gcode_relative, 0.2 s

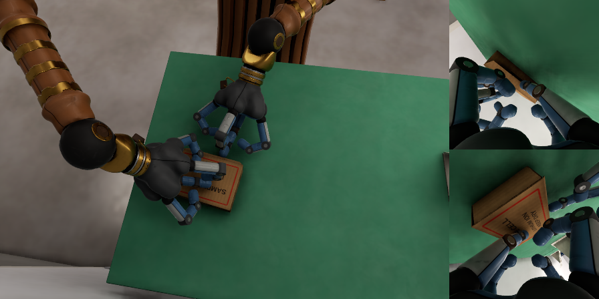R 663 -80 60, -9 58 -81, -11 80 59, 14, tips 0 1 178, 34 0 133, 0 35 132, -34 0 132. L 570 -53 34, 77 -24 -60, -57 17 -80, 14, tips 0 0 179, 34 0 132, 0 -34 132, -34 0 132. Base. Camera 833 14 708, -37 -9 -93, -16 99 -3

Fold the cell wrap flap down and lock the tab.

T1 G91 G1 X-0.1 Y1.1 Z-4.2 A0.0 B0.0 C0.0 S14.9
T2 G91 G1 X0.0 Y0.0 Z0.0 A0.0 B0.0 C0.0 S14.2
